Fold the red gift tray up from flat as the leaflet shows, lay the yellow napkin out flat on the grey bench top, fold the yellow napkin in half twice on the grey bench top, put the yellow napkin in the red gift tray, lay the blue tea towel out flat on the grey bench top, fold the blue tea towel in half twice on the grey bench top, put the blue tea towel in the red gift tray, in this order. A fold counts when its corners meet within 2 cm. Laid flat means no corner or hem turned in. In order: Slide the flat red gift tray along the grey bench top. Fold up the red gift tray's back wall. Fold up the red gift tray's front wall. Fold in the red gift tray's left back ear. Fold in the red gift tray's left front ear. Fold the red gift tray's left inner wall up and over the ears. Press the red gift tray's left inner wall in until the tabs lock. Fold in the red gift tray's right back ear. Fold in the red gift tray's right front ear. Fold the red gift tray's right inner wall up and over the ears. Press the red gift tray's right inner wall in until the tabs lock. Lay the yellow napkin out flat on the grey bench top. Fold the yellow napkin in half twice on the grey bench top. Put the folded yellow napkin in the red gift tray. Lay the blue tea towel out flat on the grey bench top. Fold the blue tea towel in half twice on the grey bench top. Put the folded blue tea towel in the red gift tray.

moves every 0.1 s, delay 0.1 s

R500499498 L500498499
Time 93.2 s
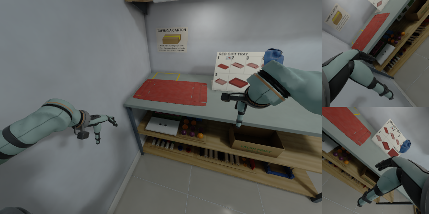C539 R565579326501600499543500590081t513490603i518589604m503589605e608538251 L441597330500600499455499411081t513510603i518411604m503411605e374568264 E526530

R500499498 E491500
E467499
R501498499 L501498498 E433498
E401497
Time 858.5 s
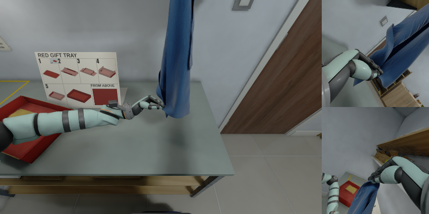C547 R513480325437575481422441523000t508540604i518538604m501543608e582515289 L504581324590489458458501409000t511460603i518463604m502462605e398566282 E500536

hold
hold
hold
hold
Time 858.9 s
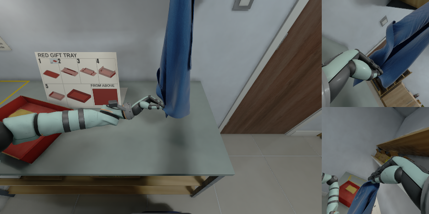C547 R513480325437575481422441523000t508540604i518538604m501543608e582515289 L504581324590489458458501409000t511460603i518463604m502462605e398566282 E500536

hold
hold
hold
hold
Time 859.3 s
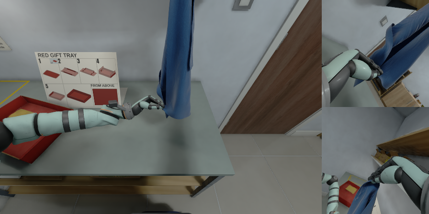C547 R513480325437575481422441523000t508540604i518538604m501543608e582515289 L504581324590489458458501409000t511460603i518463604m502462605e398566282 E500536

hold
L497497499
L493494499
L488492499
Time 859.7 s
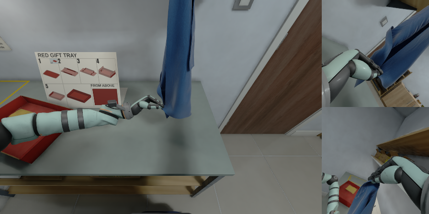C547 R513480325437575481422441523000t508540604i518538604m501543608e582515289 L503580325590489458458501409000t511460603i518463603m502462605e397565282 E500536

L484490499
L482489499
L484489499
L487490498
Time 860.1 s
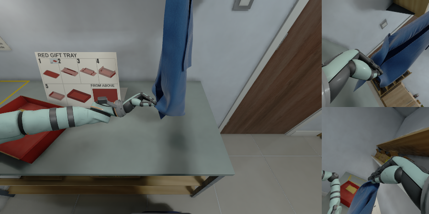C547 R513480325437575481422441523000t508540604i518538604m501543608e582515289 L496576325590489458458501409000t511460603i518463603m502462605e392559279 E500536

L491493498
L496496499
L499498499
hold
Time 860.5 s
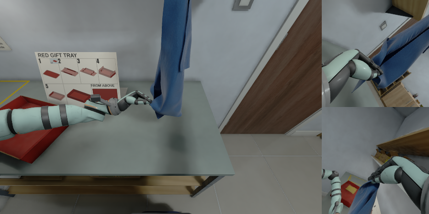C547 R513480325437575481422441523000t508540604i518538604m501543608e582515289 L493575325590489458458501409000t511460603i518463603m502462605e391558278 E500536

hold
hold
hold
hold
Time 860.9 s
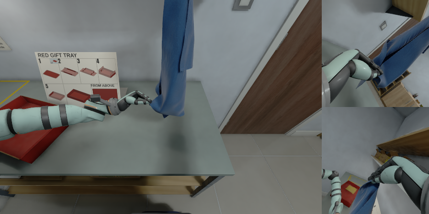C547 R513480325437575481422441523000t508540604i518538604m501543608e582515289 L493575325590489458458501409000t511460603i518463603m502462605e391558278 E500536

hold
hold
hold
hold
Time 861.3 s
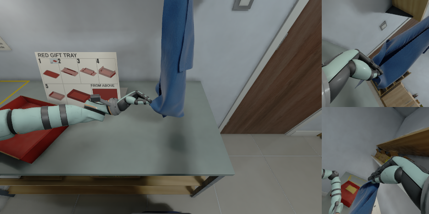C547 R513480325437575481422441523000t508540604i518538604m501543608e582515289 L493575325590489458458501409000t511460603i518463603m502462605e391558278 E500536

hold
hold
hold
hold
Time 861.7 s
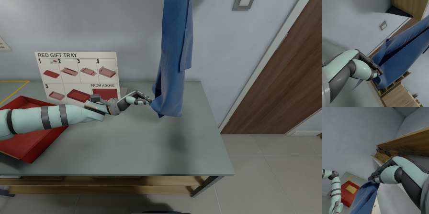C547 R513480325437575481422441523000t508540604i518538604m501543608e582515289 L493575325590489458458501409000t511460603i518463603m502462605e391558278 E500536

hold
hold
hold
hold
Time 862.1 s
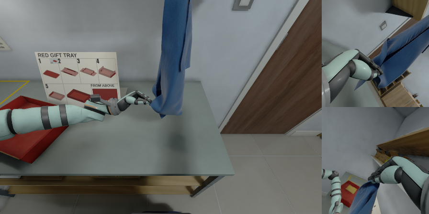C547 R513480325437575481422441523000t508540604i518538604m501543608e582515289 L493575325590489458458501409000t511460603i518463603m502462605e391558278 E500536

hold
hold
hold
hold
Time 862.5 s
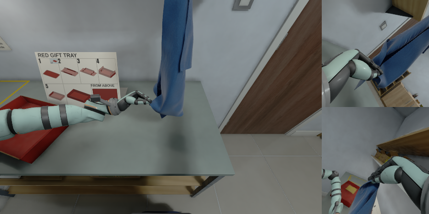C547 R513480325437575481422441523000t508540604i518538604m501543608e582515289 L493575325590489458458501409000t511460603i518463603m502462605e391558278 E500536

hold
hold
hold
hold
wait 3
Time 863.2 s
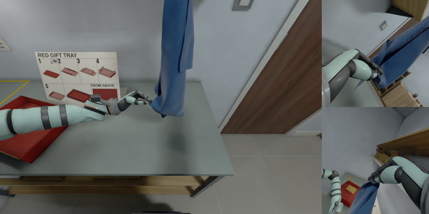C547 R513480325437575481422441523000t508540604i518538604m501543608e582515289 L493575325590489458458501409000t511460603i518463603m502462605e391558278 E500536

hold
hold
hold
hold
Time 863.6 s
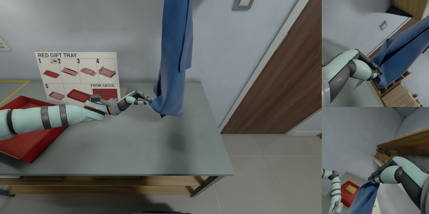C547 R513480325437575481422441523000t508540604i518538604m501543608e582515289 L493575325590489458458501409000t511460603i518463603m502462605e391558278 E500536

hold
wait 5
R505502499499501500500 L498496500504500501500
R509506499499504500500e509513502 L495493502508501503500
R513510500499507500500 L493489503513502504500
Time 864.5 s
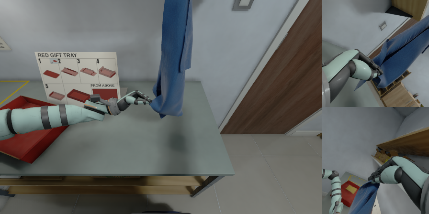C547 R514481325437575481423442525000t508540604i518538604m501543608e584517289 L492574325590492458458504409000t511460603i518463604m502462605e390556278 E500536

R515513501498508500500e517520503 L491487503516502505500
R517515501498509500500e517522501 L489486504518501506500
R517515500498509500500 L487487504518502506500
R517515500498509499500 L488487503518502506500
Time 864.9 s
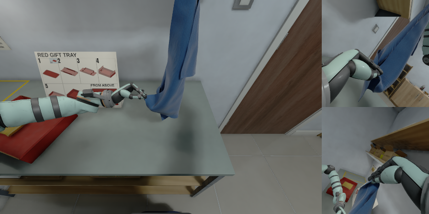C547 R520486326435575487426442535000t509540604i518538604m501542608e591524289 L488570326589507456455520413000t511460603i518463604m502462605e389552277 E500536

R517514500498509499500 L488486503517502506500
R517514501498509500500 L488487502517502506500
R518514501498509500500 L488487503518502506500
R517514501498508500500 L488487503518502506500
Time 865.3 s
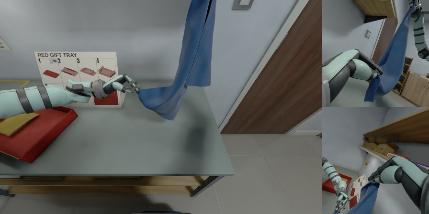C547 R527493327434575494432444547000t509540604i518538604m501542607e601530285 L483566328586527458450538422000t511460603i518463604m502462605e388546275 E500536

R516515501497508499500 L488486503518502506500
R516515502497509499500 L488486503517501506500
R516515503498509500500 L489486503517501506500
R515516504498509500500 L490487503518502506500
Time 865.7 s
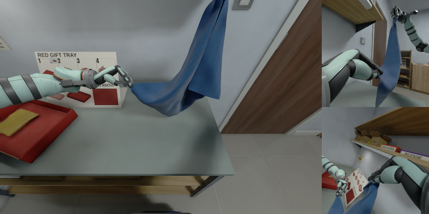C547 R534500329434575500439446558000t509540604i518538604m501542607e610535280 L477561330582545466444553436000t511460603i518463604m502462605e386542273 E500536

R514517504498509499500 L491487504518502506500
R514517503498509499500 L491487504517502506500
R513516502498509499500 L492487504517502506500
R513517502498509499500 L493487504518502506500
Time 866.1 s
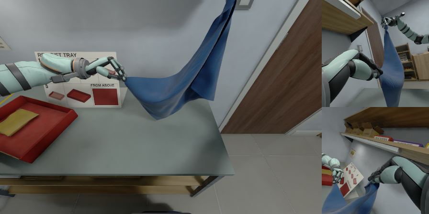C547 R541510331435575508449448569000t509540604i518538604m501542607e618539272 L472556333576562480436563456000t511460603i518463604m502462605e386537272 E500536

R512518503498509500500 L494487504518501507500
R512518504498510500500 L494487505518501507500
R512519504497510499500 L494487505517502506500
R511519505497509499500 L495487504517502506500
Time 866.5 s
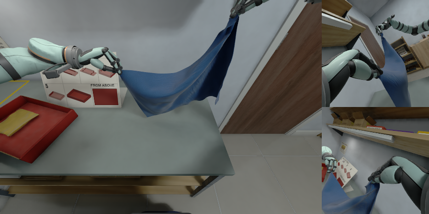C547 R547518334437576515459451577000t509540604i518539604m501542607e624542265 L469552336569573497429566475000t511460603i518463604m502462605e386534271 E500536

R511519506498509499500 L495487505518502506500
R511519506498509499500 L494487505518502506500
R512520506498509500500 L494487504518501506500
R511519506498510500500 L494488504517501506500
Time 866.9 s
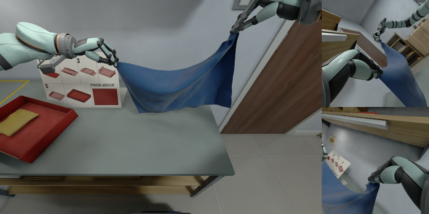C547 R552528337440577521470454584000t510540604i518539604m501542607e627543260 L467547339562577515423563495000t511460603i518463604m502462605e386532270 E500536

R510519506498510499500 L494488504517502506500
R511519506498509499500 L493488505518502506500
R511518505498509500500 L494489505517501506500e501494499
R509515504498508500500e502505496 L496491503514501505500
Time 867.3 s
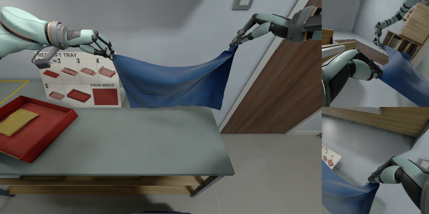C547 R557537341444578527482457589000t510540604i518539604m501541607e629543256 L464543342556576534417555513000t511459603i518463604m502462605e386530270 E500536

R507510502499505499500 L497493502510501504500
R503505500500503499500 L498496501505501502500
hold
R500499500500500500500
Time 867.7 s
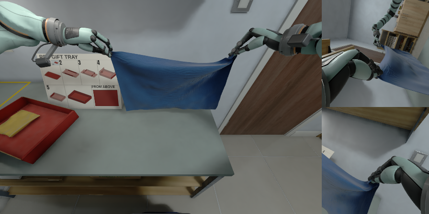C547 R559542343446579530488458590000t510540604i518539604m501541607e630546256 L462543345553573543415549521000t511459603i518463604m502462605e386530270 E500536

R500498499
hold
hold
hold
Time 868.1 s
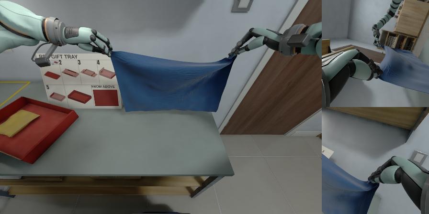C547 R559542343446579529488458590000t510540604i518539604m501541607e630546255 L462542345553573543415549521000t511459603i518463604m502462605e386530270 E500536

hold
hold
hold
hold
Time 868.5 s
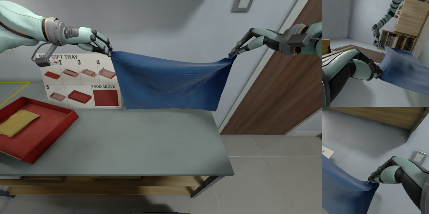C547 R559542343446579529488458590000t510540604i518539604m501541607e630546255 L462542345553573543415549521000t511459603i518463604m502462605e386530270 E500536

R499499499 L499499498
hold
hold
R500498499
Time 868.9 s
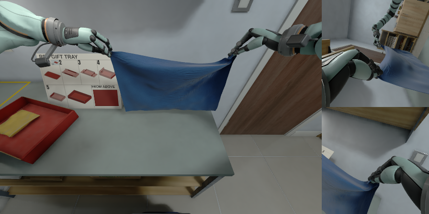C547 R559543343446579529488458590000t510540604i518539604m501541607e630546256 L462543345553573543415549521000t511459603i518463604m502462605e386530270 E500536

hold
hold
hold
hold
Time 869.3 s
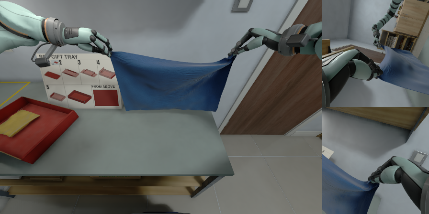C547 R559543343446579529488458590000t510540604i518539604m501541607e630546256 L462543345553573543415549521000t511459603i518463604m502462605e386530270 E500536

hold
hold
R500498500
R500500503499500501500 L499500502501500500500
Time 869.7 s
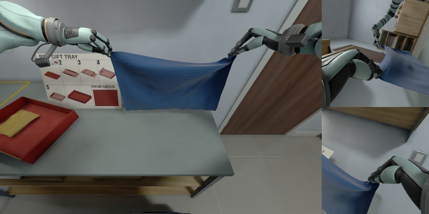C547 R559543343446579529488458590000t510540604i518539604m501541607e630546256 L462543345553573543415549521000t511459603i518463604m502462605e386530270 E500536

R500503507498500502500 L499502507502500501500
R500505512498500502500 L499505512503501502500
R501506516497500503500 L498506515504501503500
R501507518497500504500 L498506517504501503500
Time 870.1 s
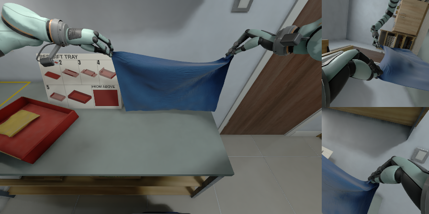C547 R559545349443578526489461592000t510540604i518539604m501541607e627549260 L461545350551573545414546524000t511459603i518463604m502462605e389531274 E500536

R500506518497500504500 L497506517504501503500
R500506517497500503500 L497507516504501504500
R501506516497500503500 L497507515504501504500
R501506517497500503500 L498506516504501503500
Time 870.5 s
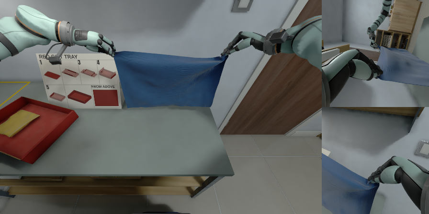C547 R559548356439576522490465593000t510540604i518539604m501541607e624552265 L460548357549573548413540528000t511459603i518463604m502462605e392532278 E500536

R500506518497500503500 L498506516504501503500
R500507517497500503500 L498507516504501503500
R500507517497500504500 L498506517504501503500
R500506517497500504500 L497506516504501504500
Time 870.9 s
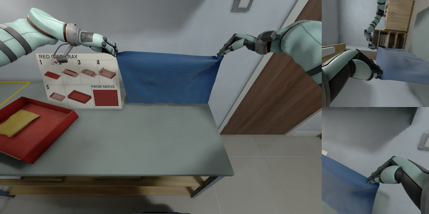C547 R559552365434573517491470595000t510540604i518539604m501541607e618556273 L459552366547572551412534533000t511459603i518463604m502462605e400534285 E500536

R500506517497500503500 L497505515504501504500
R500506516497500503500 L498505516505501503500
R501506516497500503500 L498506516504501503500
R501507517498501503500 L498507517504501504500
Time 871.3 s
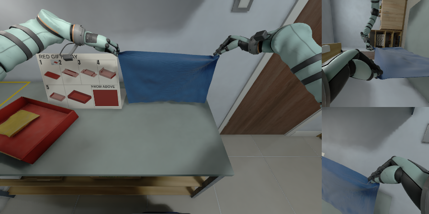C547 R559555373431571513492475596000t510540604i518539604m501541607e612558279 L458556374545571554411528537000t511459603i518463604m502462605e409536290 E500536

R501506517498501503500 L498506517504501504500
R501505513498500503500 L499504512503501503500
R500503508498500502500 L499502507503500502500
R499500503
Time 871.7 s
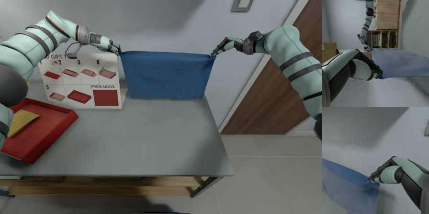C547 R559558379427568510493478597000t510540604i518539604m501541607e606559283 L457558381543570557411522540000t511459603i518463604m502462605e422538296 E500536

R499498499 L500499497
hold
hold
hold
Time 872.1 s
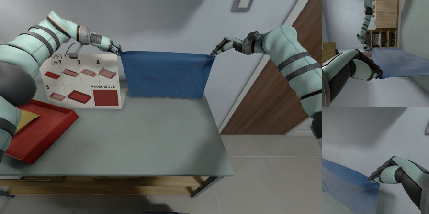C547 R559558379428568510493478597000t510540604i518539604m501541607e606559284 L457559382542570557411522539000t511459603i518463604m502462605e423538297 E500536

hold
R500498499
hold
hold
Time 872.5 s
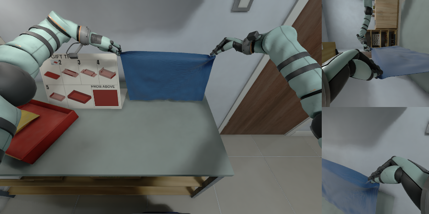C547 R559558380428568511493478597000t510540604i518539604m501541607e606559284 L457559382542570557411522539000t511459603i518463604m502462605e423538297 E500536

hold
hold
hold
hold
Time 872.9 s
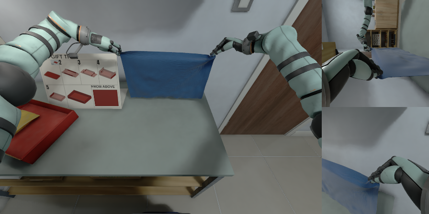C547 R559558380428568511493478597000t510540604i518539604m501541607e606559284 L457559382542570557411522539000t511459603i518463604m502462605e423538297 E500536

hold
hold
hold
hold
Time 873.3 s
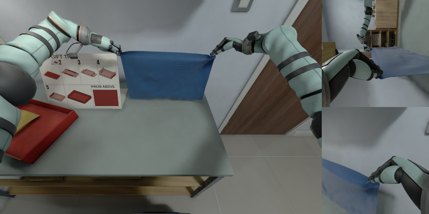C547 R559558380428568511493478597000t510540604i518539604m501541607e606559284 L457559382542570557411522539000t511459603i518463604m502462605e423538297 E500536

hold
R500502494 L500502492
R500506490 L499506488
R500509485 L498510483500500500500
